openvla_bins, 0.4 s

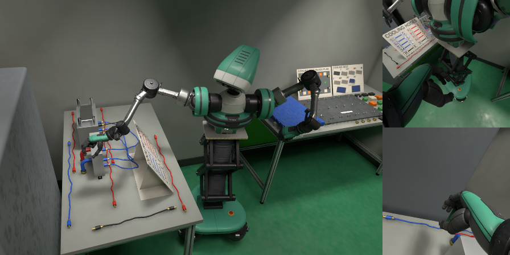R -531 141 1490, -43 88 19, -88 -36 -32, 28, tips 15 26 124, 24 69 125, 6 68 125, -10 41 66, -22 39 60. L 555 63 1679, 10 56 82, 97 12 -20, 29, tips 15 -25 124, 24 -69 125, 7 -68 125, -10 -40 66, -21 -39 60. Base. Camera 2093, 8 -82 -56

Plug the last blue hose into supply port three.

128 128 128 128 128 128 74 128 128 128 128 128 128 128 128 128 128 128 128 128 128 128 128 128 128 128 128 128 78 128 128 128 128 128 128 128 128 128 128 128 128 128 128 128 121 120 159
